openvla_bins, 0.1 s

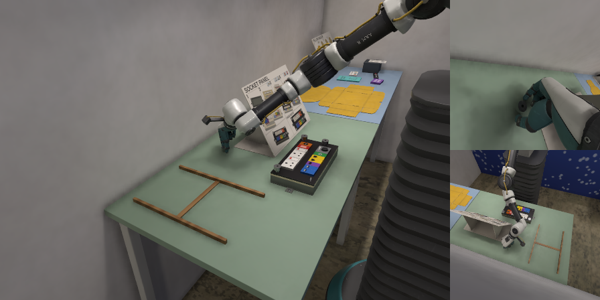R 0 -13 1215, 4 87 49, -27 -46 85, 23, tips 15 20 124, 15 74 126, 6 43 74, -10 41 66, -21 39 60. Base. Camera 599, -4 -87 -48

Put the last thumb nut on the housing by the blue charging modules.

128 128 128 128 128 128 61 128 128 128 128 128 128 128 128 128 128 128 128 128 128 128 128 128 128
